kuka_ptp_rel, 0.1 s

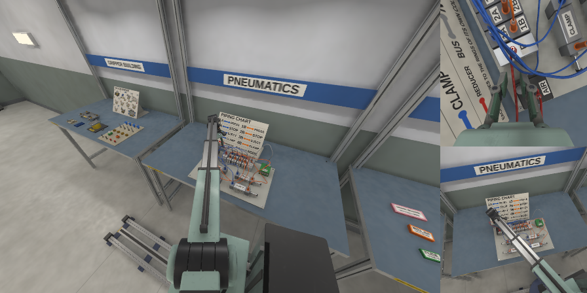R joints 74 87 201 201 -16 -105 -43, 206 -777 90, -34 22 -91, 54 84 0, 24. Torso joints 712. Base. Camera -23 88 852, 20 -74 -65, -96 -27 0

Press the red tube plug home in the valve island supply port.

PTP_REL {A1 0.59, A2 -0.12, A3 -4.2, A4 -4.2, A5 -0.16, A6 0.28, A7 -0.54}
